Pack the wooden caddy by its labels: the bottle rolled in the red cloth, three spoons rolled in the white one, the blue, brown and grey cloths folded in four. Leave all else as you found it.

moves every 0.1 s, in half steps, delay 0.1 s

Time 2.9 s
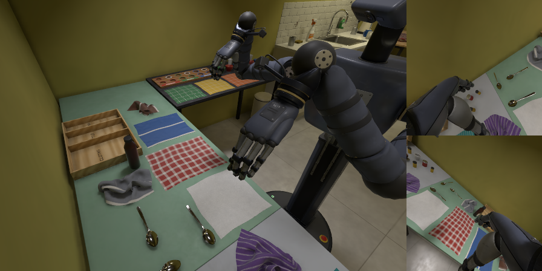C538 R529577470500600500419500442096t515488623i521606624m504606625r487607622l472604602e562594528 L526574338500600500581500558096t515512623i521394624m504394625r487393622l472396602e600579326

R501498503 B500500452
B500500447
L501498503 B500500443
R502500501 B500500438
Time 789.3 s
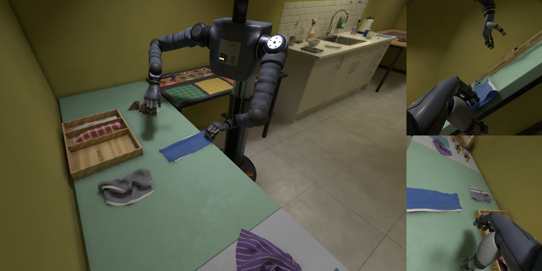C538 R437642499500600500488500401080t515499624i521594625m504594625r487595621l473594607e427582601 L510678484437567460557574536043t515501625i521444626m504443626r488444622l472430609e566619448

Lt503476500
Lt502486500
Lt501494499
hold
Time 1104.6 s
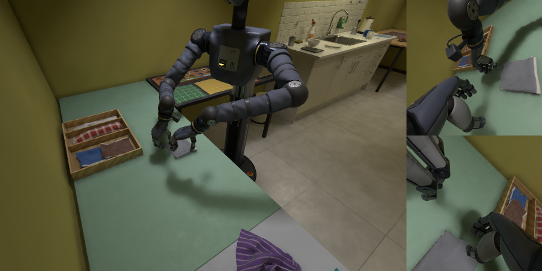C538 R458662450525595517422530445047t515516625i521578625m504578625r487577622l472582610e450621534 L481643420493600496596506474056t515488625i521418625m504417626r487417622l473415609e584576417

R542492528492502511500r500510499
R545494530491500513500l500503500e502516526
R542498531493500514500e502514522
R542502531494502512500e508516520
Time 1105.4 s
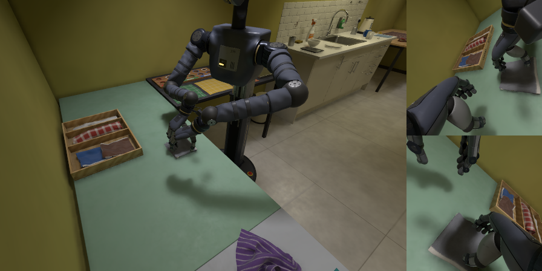C538 R475663462508599506418510444060t515509624i521584625m504584625r487584621l472587610e454629543 L481643420493600496596506474056t515488625i521418625m504417626r487417622l473415609e584576417

R531518523496500507500
R523516517
R517512511499500502500
R509506505
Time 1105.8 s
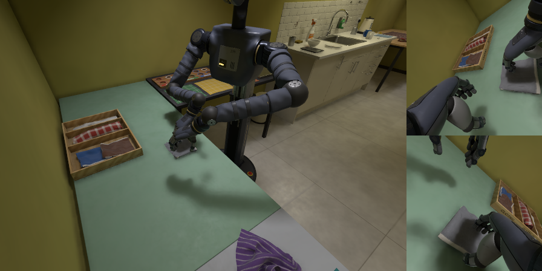C538 R480667466505600504417506444060t515509624i521584625m504584625r487584621l472587610e456632546 L481643420493600496596506474056t515488625i521418625m504417626r487417622l473415609e584576417

hold
hold
Rt499492500i500493500m500494500r500494500l498501499
Rt499491500i501496501m499496501r498496501l497498500
Rt499491500i502496501m499496502r497496502l498497501
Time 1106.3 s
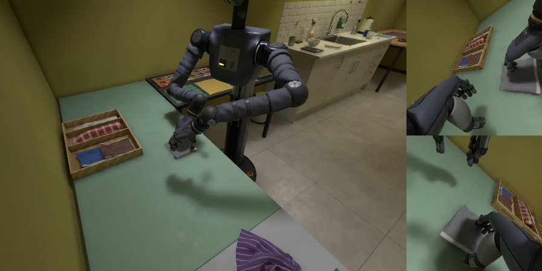C538 R481667466505600504417506444060t514506625i521581625m504581625r487581621l471587609e457632546 L481643420493600496596506474056t515488625i521418625m504417626r487417622l473415609e584576417

Rt499494500i502496501m499496502r498496501l500494501
Ri501496501r499496501l501496501
Ri500496501m500496501r500496501
Ri499496501m500496501r500496501l501499500
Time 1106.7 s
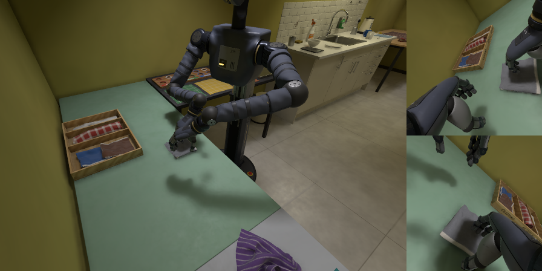C538 R481667466505600504417506444064t513498625i523576627m503577627r485577623l470581610e457632546 L481643420493600496596506474056t515488625i521418625m504417626r487417622l473415609e584576417

Ri499496501m500495501r501495500
Ri500496501m500494500r501494500
Ri500495500m500494500r501494500l500499500
Ri500493499m501493499r501494500
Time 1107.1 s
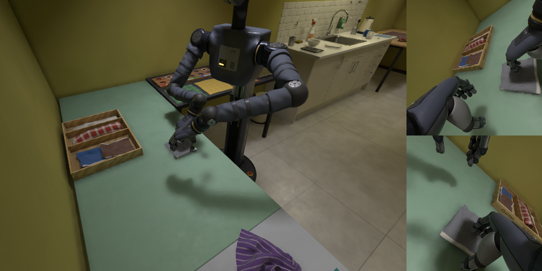C538 R481667466505600504417506444058t513497625i522571628m503569628r486570624l471580610e457632546 L481643420493600496596506474056t515488625i521418625m504417626r487417622l473415609e584576417

Ri499492499m501493499r501494499
Ri499494499m501493498r501494499
R500502500i499494499m500493498r501494499l500499500
R500508500499500502500i499494499m500493499r500494499
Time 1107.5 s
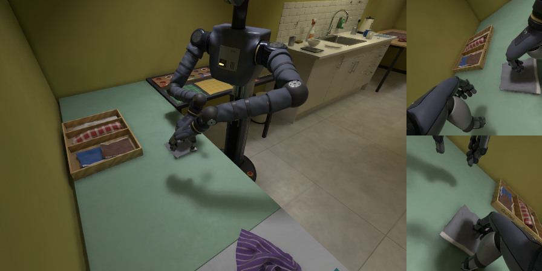C538 R481667466505600504417506444050t513497625i522563627m504562627r487563623l471580610e457632546 L481643420493600496596506474056t515488625i521418625m504417626r487417622l473415609e584576417

R500512500i500494499m500495499r500494499
R500514500
R499516502
R499516502498500499500i500499500
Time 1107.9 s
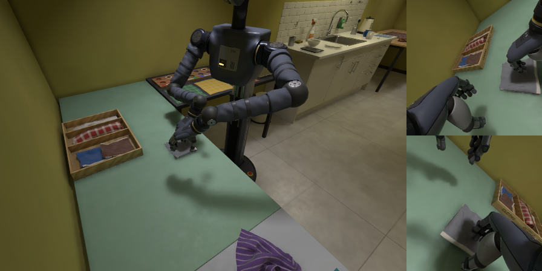C538 R481670466504600503417505444043t513498625i521556626m504556625r487557622l471579610e457633547 L481643420493600496596506474056t515488625i521418625m504417626r487417622l473415609e584576417

R500514500e496500503
R500514500e497498501
R500514500
R500512500
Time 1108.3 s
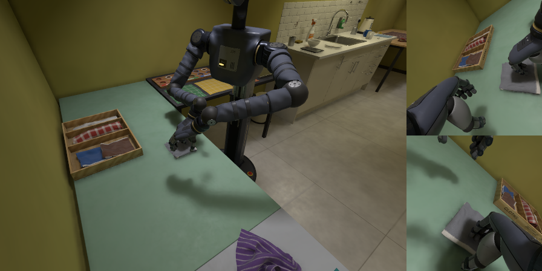C538 R481674466504600503417505444043t513498625i521556626m504556625r487556622l471579610e457633547 L481643420493600496596506474056t515488625i521418625m504417626r487417622l473415609e584576417

R500508500
R500506500
hold
hold
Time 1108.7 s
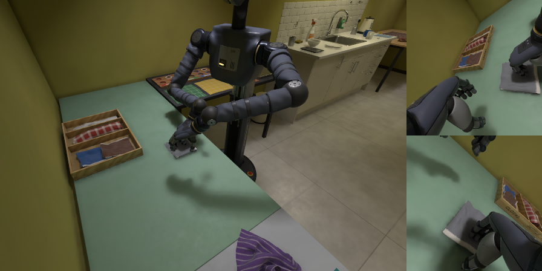C538 R481675466504600503417505444043t513498625i521556626m504556625r487556622l471579610e457633548 L481643420493600496596506474056t515488625i521418625m504417626r487417622l473415609e584576417

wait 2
R500502500
R500504500
R500504500
R499506502
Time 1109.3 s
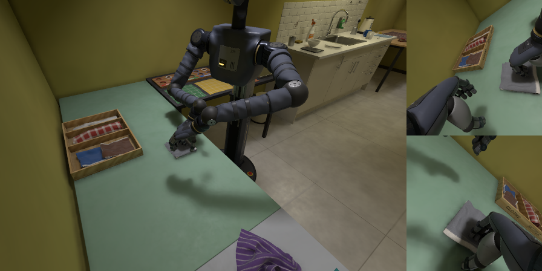C538 R481675466504600502417505444042t513498625i521555626m504555625r487556622l471579610e457633548 L481643420493600496596506474056t515488625i521418625m504417626r487417622l473415609e584576417

hold
hold
Ri500501500
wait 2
R504504505500502500500
R510504507
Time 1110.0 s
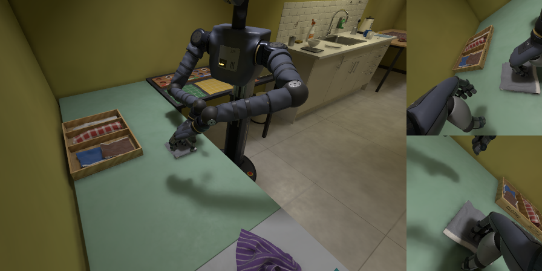C538 R481676466504600502417504445042t513498625i521555625m504555625r487556622l471579610e458634548 L481643420493600496596506474056t515488625i521418625m504417626r487417622l473415609e584576417

R519504512500500500500
R527504518499500502500
R530504520
R530504520
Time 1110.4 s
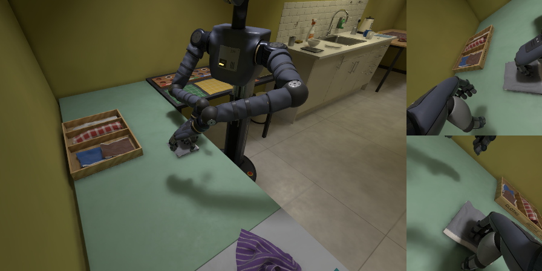C538 R486675469503600501417503445043t513498625i521555625m504555625r487556622l471579610e460635549 L481643420493600496596506474056t515488625i521418625m504417626r487417622l473415609e584576417

R530506520501500503500
R528504519
R529504518
R527506518500500500500
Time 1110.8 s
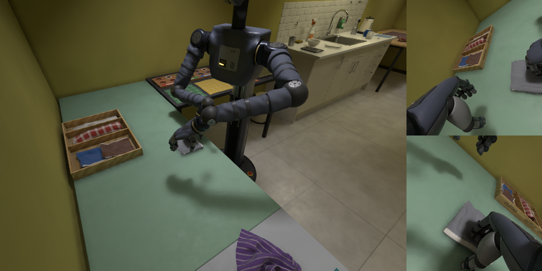C538 R491676473501600501417502445043t513498625i521556625m504555625r487556622l471579610e463637550 L481643420493600496596506474056t515488625i521418625m504417626r487417622l473415609e584576417

R525504517499500502500
R523504517
R524504515
R524504515499500502500
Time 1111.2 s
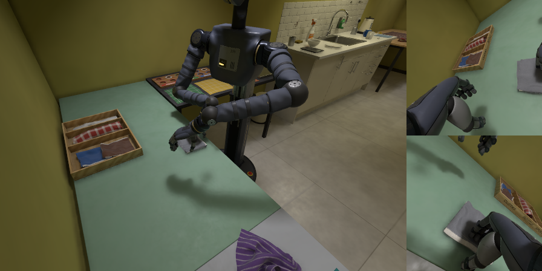C538 R496676476500600500416500445043t513498625i521556625m504555625r487556622l471579610e466639551 L481643420493600496596506474056t515488625i521418625m504417626r487417622l473415609e584576417

R521506516
R518504514
R518504514502500501500
R517506511501500503500
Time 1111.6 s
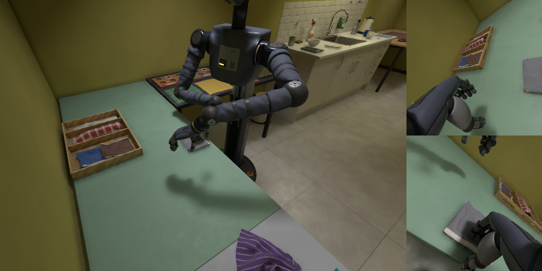C538 R500676478499600499417498445043t513498625i521556625m504555625r487556622l471579610e468640552 L481643420493600496596506474056t515488625i521418625m504417626r487417622l473415609e584576417

R517506511499500502500
R515506510
R513506509500500500500
R513506509499500502500
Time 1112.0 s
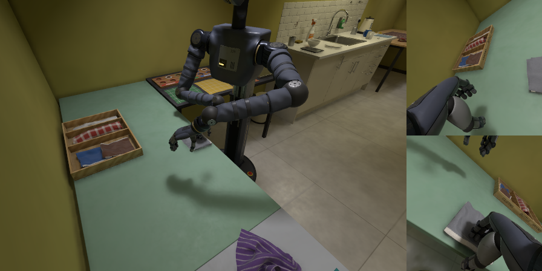C538 R503676480497600498416497445043t513498625i521556625m504555625r487556622l471579610e470641553 L481643420493600496596506474056t515488625i521418625m504417626r487417622l473415609e584576417

R513504509496500507500
R511506508494500512500
R510506507491500518500
R511506508490500520500
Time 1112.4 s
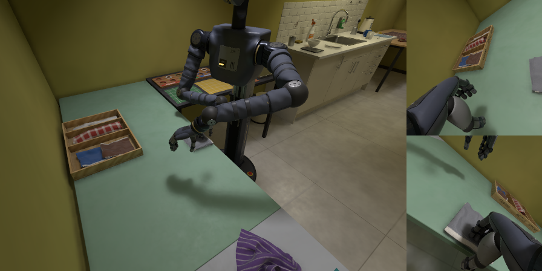C538 R505676481488599493417486446043t513498625i521556626m504555625r487556622l471579610e472641552 L481643420493600496596506474056t515488625i521418625m504417626r487417622l473415609e584576417

R510506507488500519500
R510506507488500519500
R508506506488500519500
R508506506488500519500
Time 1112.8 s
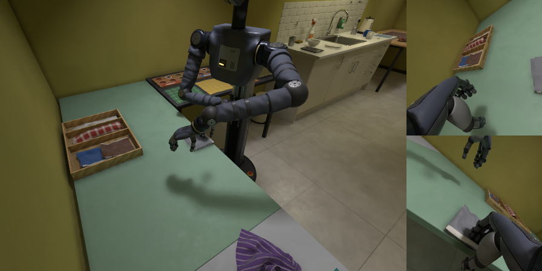C538 R506676482474595484420469448043t513498625i521556626m504556625r487556622l471579610e474642552 L481643420493600496596506474056t515488625i521418625m504417626r487417622l473415609e584576417

R508506506488500519500
R508506506488500519500
R509506505487500520500
R508506506487500520500
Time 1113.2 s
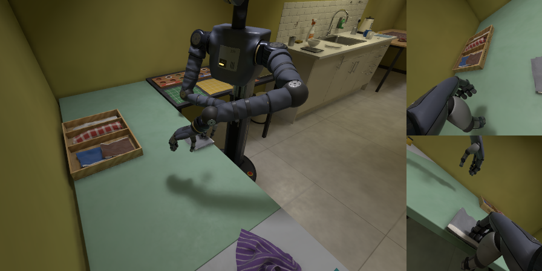C538 R507677483460588475426453451044t513498625i521556626m504557626r487556622l471579610e478643551 L481643420493600496596506474056t515488625i521418625m504417626r487417622l473415609e584576417

R508504506488500519500
R509504505488500519500
R509506505488500519500
R508508506488500519500
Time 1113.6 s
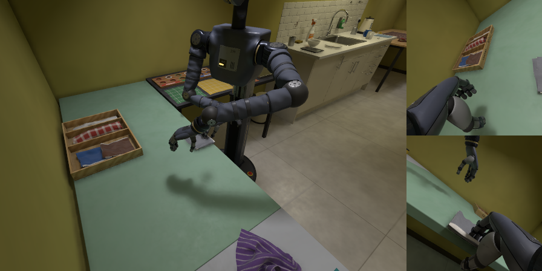C538 R509677484446577466436437457044t513498625i521556626m504557626r487556622l471579610e482644552 L481643420493600496596506474056t515488625i521418625m504417626r487417622l473415609e584576417

R508508506489500517500
R506508505490500515500
R504506505491500513500
R503502504494500511500
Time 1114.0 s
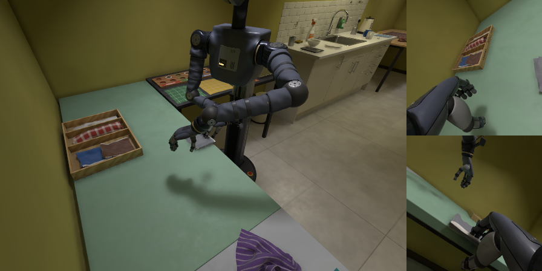C538 R510678484439569461443427462045t513498625i521557626m504558626r487556622l471579610e487646554 L481643420493600496596506474056t515488625i521418625m504417626r487417622l473415609e584576417

R502502501497500505500
hold
hold
Rt501506500e503504511
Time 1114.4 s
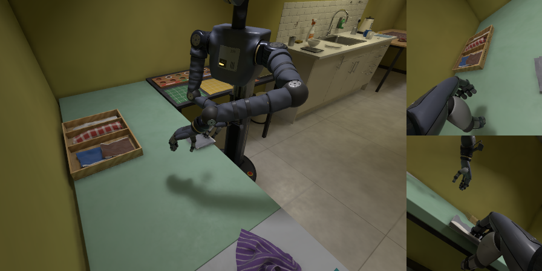C538 R510678485437567460445425463044t513498625i521557626m504557626r487556622l471579610e488646554 L481643420493600496596506474056t515488625i521418625m504417626r487417622l473415609e584576417

Rt502517501
Rt503520501
Rt502519500
Rt502515499
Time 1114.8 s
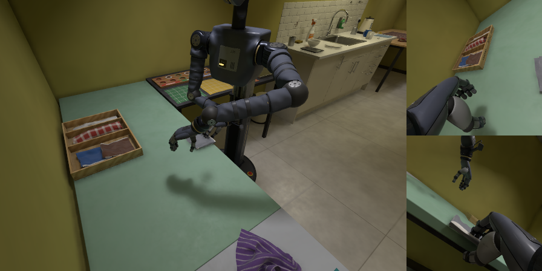C538 R510678485437567460444426463022t516520625i521557626m504557626r487556622l471579610e488646556 L481643420493600496596506474056t515488625i521418625m504417626r487417622l473415609e584576417

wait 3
Rt500501500
hold
hold
R502502501
R504502502e507502513
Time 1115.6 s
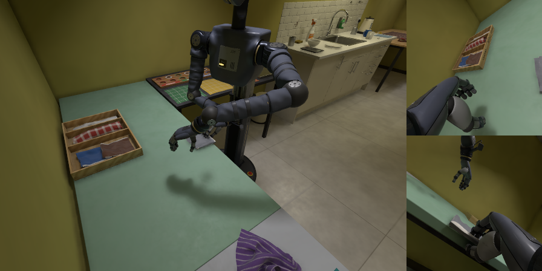C538 R510678485437567460444426463015t517527625i521557626m504557626r487556622l471579610e488646556 L481643420493600496596506474056t515488625i521418625m504417626r487417622l473415609e584576417

R505502503e510504519
R504502505e511504517
R503502504e510502516
R501502503e509502514
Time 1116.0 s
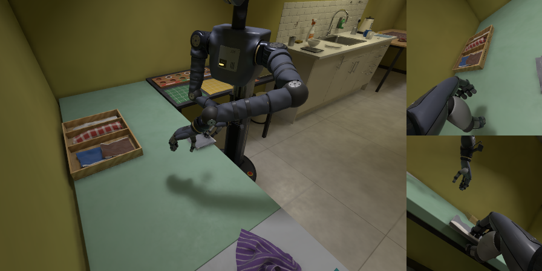C538 R511678485437567460444426463015t517527625i521557626m504557626r487556622l471579610e491647559 L481643420493600496596506474056t515488625i521418625m504417626r487417622l473415609e584576417

R502502501
hold
hold
Rt501508500
Rt500509500
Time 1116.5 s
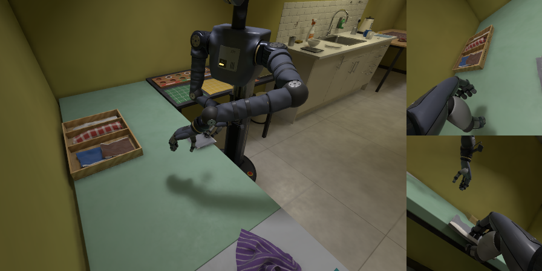C538 R511678485437567460445425463015t517527625i521557626m504557626r487556622l471579610e492647560 L481643420493600496596506474056t515488625i521418625m504417626r487417622l473415609e584576417

Rt500509499
Rt501511498
hold
Rt501507499
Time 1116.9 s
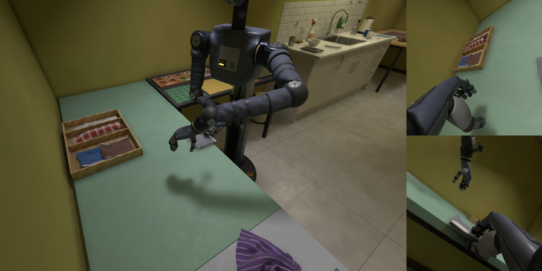C538 R511678485437567460445425463006t518537624i521558626m504558626r487556622l471579610e492647560 L481643420493600496596506474056t515488625i521418625m504417626r487417622l473415609e584576417

hold
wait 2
R499500502t497500500m500493499r500495500l502500499e503500508
R499498502e506502514
R502498501t497502499i500496499m500498499r501494500l501498499e508502515
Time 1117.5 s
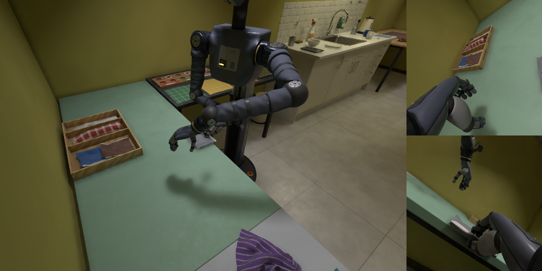C538 R511678485437567460444426463006t517537625i521558626m504557627r487554622l472578610e492648562 L481643420493600496596506474056t515488625i521418625m504417626r487417622l473415609e584576417

R502498501t499512496i499492497m501496497l500490499e509502514
R502496501t501521492i499489496m501494496l500482500e507502513
Rt503525490i499487495m500493497l500477500e507500513
R499498502
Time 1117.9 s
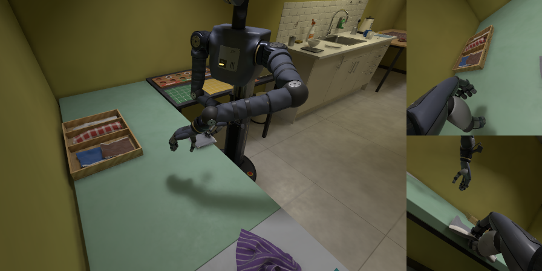C538 R512677486437567460444426463001t515539624i521556625m504555625r488551622l472565610e494648564 L481643420493600496596506474056t515488625i521418625m504417626r487417622l473415609e584576417

hold
Rm501493497
Rl500499500
hold
hold
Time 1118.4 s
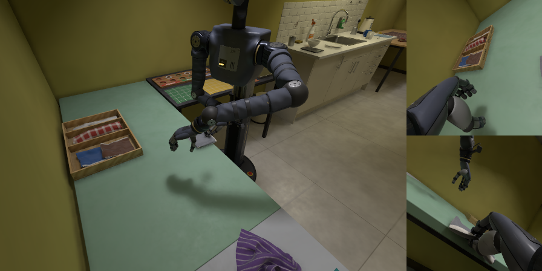C538 R512677486437567460444426463000t515540624i521556626m504556626r488551622l472552609e494648565 L481643420493600496596506474056t515488625i521418625m504417626r487417622l473415609e584576417

hold
R500500500
R498488499e502502513
R495474497499498502500e508502524
R488460496497498505500e508500531
R483448493495498504500e510500532
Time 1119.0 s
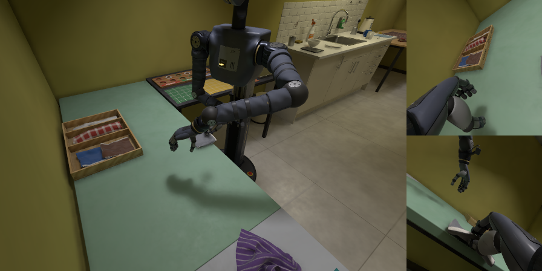C538 R510671485436565459446424463000t515541624i521556626m504555626r488550622l472552609e496648569 L481643420493600496596506474056t515488625i521418625m504417626r487417622l473415609e584576417

R476446490e506500528
R471448487499500502500
R465450484
R462452482
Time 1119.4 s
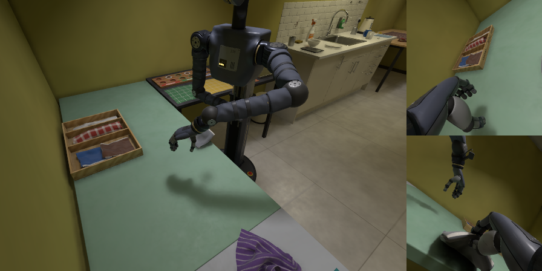C538 R503658482436565458447424463000t515541624i521556626m504555626r488550622l472552609e494648572 L481643420493600496596506474056t515488625i521418625m504417626r487417622l473415609e584576417

R460456481501500498500
R456460484502500496500
R455462488503500495500
R452464488503500495500
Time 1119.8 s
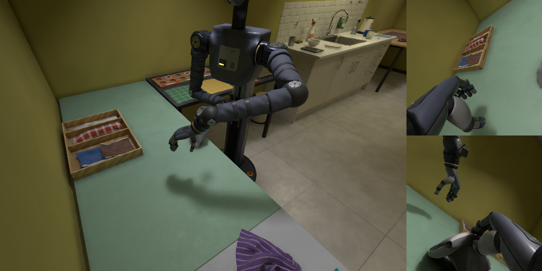C538 R495651479438567459445426462000t515541624i521556626m504555626r488550622l472552609e489647571 L481643420493600496596506474056t515488625i521418625m504417626r487417622l473415609e584576417

R447466488504500493500
R447466490504500493500
R446470492504500493500e463494494
R444474491505500494500
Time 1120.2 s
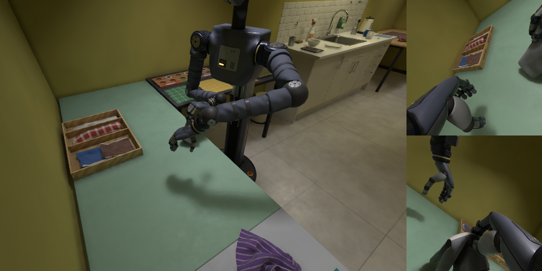C538 R481643476442572462440431459000t515541624i521556626m504555626r488550622l472552609e481646571 L481643420493600496596506474056t515488625i521418625m504417626r487417622l473415609e584576417

R443476493507500490500
R444476491506502488500
R441478492507502486500
R441480492510500485500
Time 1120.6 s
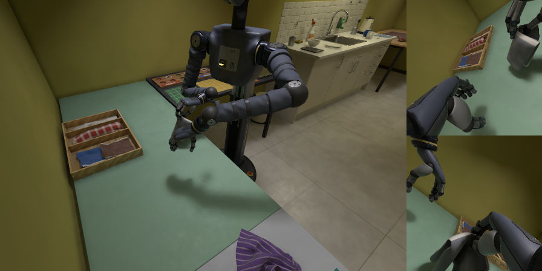C538 R470639475448579466434438456000t515541624i521556626m504555626r488550622l472552609e475645569 L481643420493600496596506474056t515488625i521418625m504417626r487417622l473415609e584576417

R440480494510500485500e467488485
R438480493510502485500e464486483
R438482493510500485500
R438482493508500484500
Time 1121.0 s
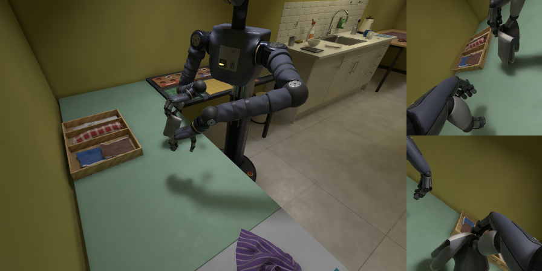C538 R457635473458587473428450452000t515541624i521556626m504555626r488550622l472552609e468642566 L481643420493600496596506474056t515488625i521418625m504417626r487417622l473415609e584576417

R438484493508502484500
R438488493510502485500
R437490492510500485500
R438490490510500485500
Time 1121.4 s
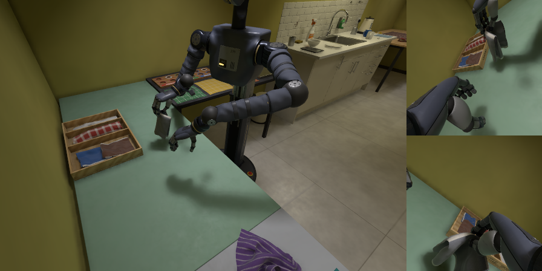C538 R443633472469593480422463449000t515541624i521556626m504555626r488550622l472552609e462639562 L481643420493600496596506474056t515488625i521418625m504417626r487417622l473415609e584576417

R438492490511500483500
R436494489512500481500
R436496489513502480500e464474470
R437496487513502480500e461468471
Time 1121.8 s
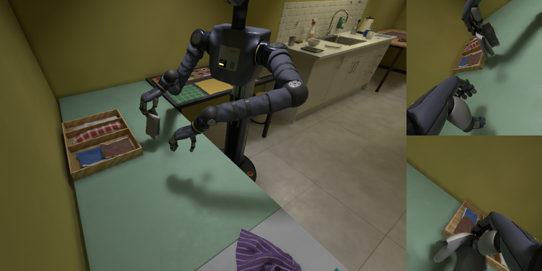C538 R430632469483598489418480447000t515541624i521556626m504555626r488550622l472552609e455634555 L481643420493600496596506474056t515488625i521418625m504417626r487417622l473415609e584576417

R435494486513500480500e458464473
R435496486512500481500e461464471
R438498485512500481500e470466466
R441498483513500480500
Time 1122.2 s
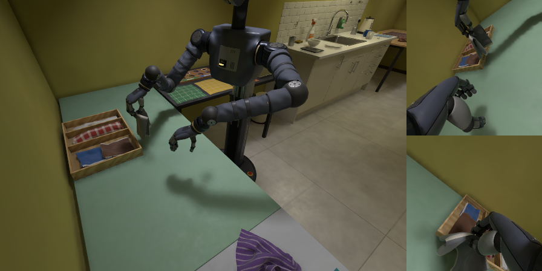C538 R415631466501600500416501446000t515541624i521556626m504555626r488550622l472552609e447626548 L481643420493600496596506474056t515488625i521418625m504417626r487417622l473415609e584576417

R442502481512500481500
R444508478511500483500
R450514479508500484500
R459518483506500488500
